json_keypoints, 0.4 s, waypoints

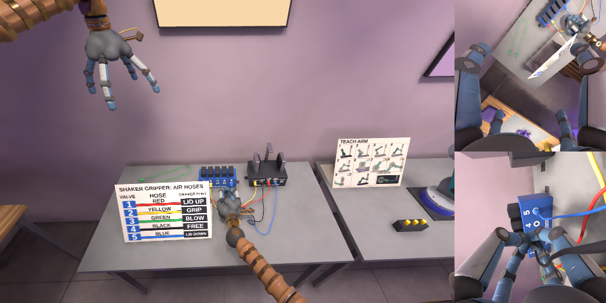R 720 -18 86, 97 11 -20, -21 77 -60, 4, tips 0 -9 173, 11 -5 174, 2 14 177, -10 -1 174. L 765 336 657, 0 0 -100, 0 -100 0, 195, tips 0 110 179, 110 0 179, 0 -110 179, -110 0 179. Base. Camera 119 -1 964, 72 -3 -70, -4 -100 0
{"right": {"points": [603.1, -31.1, 110.1, 722.4, -27.5, 93.0, 717.4, -9.0, 78.6], "thumb": [0.0, -9.2, 173.3], "index": [11.0, -5.2, 174.0], "middle": [1.5, 14.3, 176.7], "ring": [-9.8, -1.1, 174.0]}, "left": {"points": [765.0, 336.5, 777.3, 764.8, 228.8, 657.3, 764.7, 444.2, 657.3], "thumb": [0.0, 109.8, 178.8], "index": [109.8, 0.0, 178.8], "middle": [0.0, -109.8, 178.8], "ring": [-109.8, 0.0, 178.8]}, "base": [0.0, 0.0, 0.000]}

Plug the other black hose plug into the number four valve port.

{"right": {"points": [609.2, -24.4, 103.6, 728.2, -22.0, 85.1, 724.3, -6.5, 72.9], "thumb": [0.0, 1.1, 166.7], "index": [-9.9, 1.7, 159.9], "middle": [-0.5, -11.6, 158.8], "ring": [11.0, -0.3, 159.3]}, "left": {"points": [764.9, 336.2, 777.3, 764.8, 228.6, 657.2, 764.7, 444.0, 657.4]}}
